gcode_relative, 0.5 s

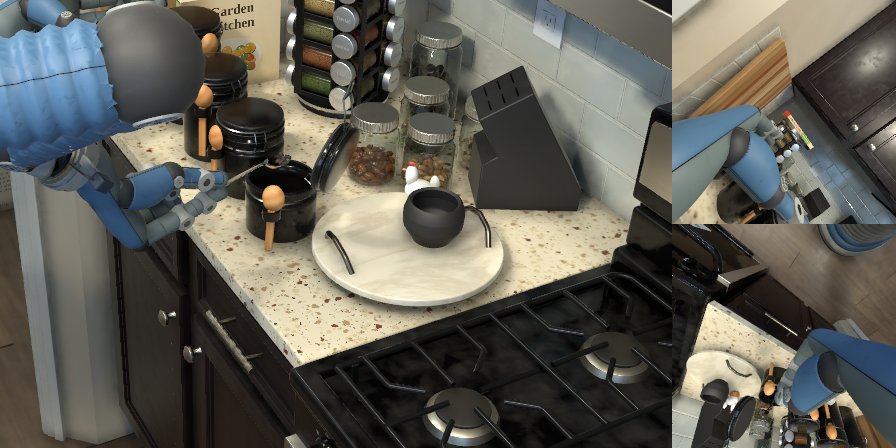R 683 -37 1054, 99 11 -5, -7 17 -98, 0, tips 27 63 198, 30 85 200, 11 72 101, -19 69 90. L 702 307 1175, 73 -68 -1, -68 -73 -9, 154, tips 26 17 196, 37 -167 199, 7 -168 200, -22 -169 194. Camera 128 -1282 1891, 44 71 -55, 87 -50 5

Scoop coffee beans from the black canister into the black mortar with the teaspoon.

T1 G91 G1 X45.4 Y-71.3 Z1.2 A-0.1 B0.9 C-1.4 S0.1
T2 G91 G1 X-0.2 Y-0.3 Z0.2
